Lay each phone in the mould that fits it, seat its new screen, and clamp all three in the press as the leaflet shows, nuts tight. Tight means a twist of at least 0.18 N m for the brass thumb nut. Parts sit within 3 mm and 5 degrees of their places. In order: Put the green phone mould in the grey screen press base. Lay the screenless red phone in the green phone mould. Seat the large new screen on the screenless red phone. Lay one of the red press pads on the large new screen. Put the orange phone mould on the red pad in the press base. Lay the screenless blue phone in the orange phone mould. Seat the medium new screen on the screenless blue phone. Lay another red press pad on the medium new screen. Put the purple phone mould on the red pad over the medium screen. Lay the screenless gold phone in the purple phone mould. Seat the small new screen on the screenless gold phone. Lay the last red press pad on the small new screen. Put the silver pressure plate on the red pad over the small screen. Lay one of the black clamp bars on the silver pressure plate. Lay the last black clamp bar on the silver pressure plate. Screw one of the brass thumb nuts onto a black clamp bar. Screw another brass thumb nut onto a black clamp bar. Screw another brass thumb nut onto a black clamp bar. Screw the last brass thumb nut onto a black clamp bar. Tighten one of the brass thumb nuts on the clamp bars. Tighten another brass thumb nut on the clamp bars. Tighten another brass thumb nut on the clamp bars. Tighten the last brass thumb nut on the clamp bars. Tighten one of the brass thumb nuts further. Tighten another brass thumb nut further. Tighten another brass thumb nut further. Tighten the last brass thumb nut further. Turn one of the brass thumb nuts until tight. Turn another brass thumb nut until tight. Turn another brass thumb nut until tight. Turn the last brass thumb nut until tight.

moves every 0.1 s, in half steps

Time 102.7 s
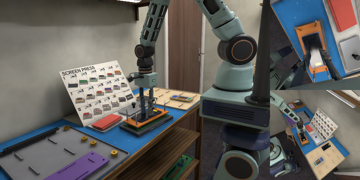C516 R513590472499600498431500572038e546444443

R499504503
R500504500
R499504498
R498504496
hold
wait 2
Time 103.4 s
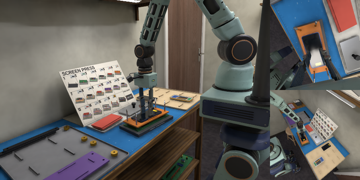C516 R513590471499600499431500572038e546444443

R501492497
R501476497500498500540
R497452499
R489432501500496500500
R464428505500492500500
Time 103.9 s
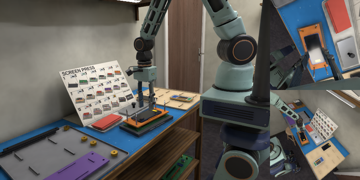C516 R512582471498600499430500571053e553439440

R437436509500490500500
R412462513499492498500
R400486514501492497500
R395500514502492499500
R394504513501492502500
